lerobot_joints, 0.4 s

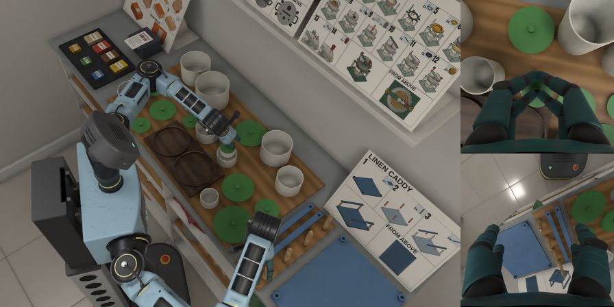R joints 102 62 -81 112 -77 106 143, 420 -249 275, 0 0 -100, 0 100 0, 112, tips 19 -66 131, 19 66 131, -19 66 131, -19 -66 131. L joints 81 64 -86 122 -120 89 2, 478 275 132, 34 22 -91, 55 -84 0, 0, tips 19 4 129, 19 -5 130, -19 -8 131, -19 8 131. Torso joints 678. Base. Camera 189 -650 1492, 17 53 -83, 97 -25 4
{"right_j1.pos": 102.4, "right_j2.pos": 61.6, "right_j3.pos": -80.8, "right_j4.pos": 112.0, "right_j5.pos": -76.5, "right_j6.pos": 106.3, "right_j7.pos": 142.9, "right_grip.pos": 100, "right_thumb_x.pos": 18.6, "right_thumb_y.pos": -65.9, "right_thumb_z.pos": 131.1, "right_index_x.pos": 18.6, "right_index_y.pos": 65.7, "right_index_z.pos": 131.2, "right_middle_x.pos": -18.6, "right_middle_y.pos": 65.7, "right_middle_z.pos": 131.2, "right_ring_x.pos": -18.6, "right_ring_y.pos": -65.7, "right_ring_z.pos": 131.2, "left_j1.pos": 80.7, "left_j2.pos": 63.7, "left_j3.pos": -85.8, "left_j4.pos": 121.7, "left_j5.pos": -119.8, "left_j6.pos": 88.9, "left_j7.pos": 1.6, "left_grip.pos": 0, "left_thumb_x.pos": 18.6, "left_thumb_y.pos": 3.9, "left_thumb_z.pos": 129.3, "left_index_x.pos": 18.6, "left_index_y.pos": -5.3, "left_index_z.pos": 130.4, "left_middle_x.pos": -18.6, "left_middle_y.pos": -8.3, "left_middle_z.pos": 131.3, "left_ring_x.pos": -18.6, "left_ring_y.pos": 7.6, "left_ring_z.pos": 131.0, "t1.pos": 678.5, "forward.pos": 0.0, "left.pos": 0.0, "turn_left.pos": 0.0}

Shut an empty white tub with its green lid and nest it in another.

{"right_j1.pos": 102.5, "right_j2.pos": 61.6, "right_j3.pos": -80.8, "right_j4.pos": 112.1, "right_j5.pos": -76.6, "right_j6.pos": 106.3, "right_j7.pos": 142.9, "right_grip.pos": 100, "right_thumb_x.pos": 18.6, "right_thumb_y.pos": -65.8, "right_thumb_z.pos": 131.2, "right_index_x.pos": 18.6, "right_index_y.pos": 65.7, "right_index_z.pos": 131.2, "right_middle_x.pos": -18.6, "right_middle_y.pos": 65.7, "right_middle_z.pos": 131.2, "right_ring_x.pos": -18.6, "right_ring_y.pos": -65.7, "right_ring_z.pos": 131.2, "left_j1.pos": 80.3, "left_j2.pos": 64.0, "left_j3.pos": -86.0, "left_j4.pos": 121.9, "left_j5.pos": -119.9, "left_j6.pos": 89.0, "left_j7.pos": 2.2, "left_grip.pos": 0, "left_thumb_x.pos": 18.6, "left_thumb_y.pos": -19.4, "left_thumb_z.pos": 113.6, "left_index_x.pos": 18.6, "left_index_y.pos": 31.1, "left_index_z.pos": 101.7, "left_middle_x.pos": -18.6, "left_middle_y.pos": 30.7, "left_middle_z.pos": 101.0, "left_ring_x.pos": -18.6, "left_ring_y.pos": -30.9, "left_ring_z.pos": 100.8, "t1.pos": 678.5, "forward.pos": -0.1, "left.pos": -0.1, "turn_left.pos": 0.0}
